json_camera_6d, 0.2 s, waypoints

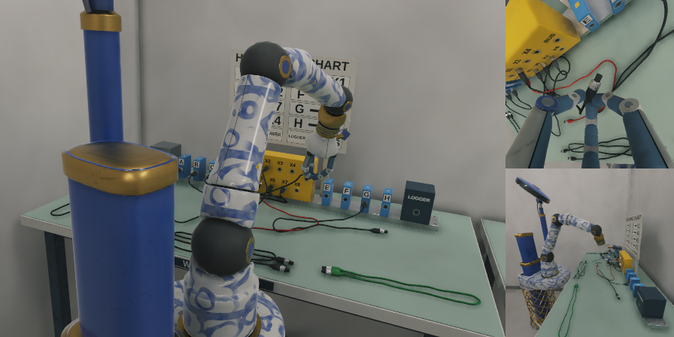R 171 15 1223, -17 75 64, 11 66 -75, 7, tips 0 -15 147, 7 8 145, -6 7 144. Base. Camera 545, 6 -95 -31
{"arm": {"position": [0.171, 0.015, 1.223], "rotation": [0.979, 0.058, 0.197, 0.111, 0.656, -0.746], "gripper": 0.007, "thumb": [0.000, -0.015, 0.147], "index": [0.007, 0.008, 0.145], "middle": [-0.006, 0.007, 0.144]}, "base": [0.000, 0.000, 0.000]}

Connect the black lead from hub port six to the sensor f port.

{"arm": {"position": [0.219, 0.026, 1.231], "rotation": [0.897, -0.215, 0.386, 0.434, 0.596, -0.675], "gripper": 0.000, "thumb": [0.000, 0.005, 0.136], "index": [-0.007, -0.006, 0.134], "middle": [0.007, -0.004, 0.134]}, "base": [0.000, 0.000, 0.000]}
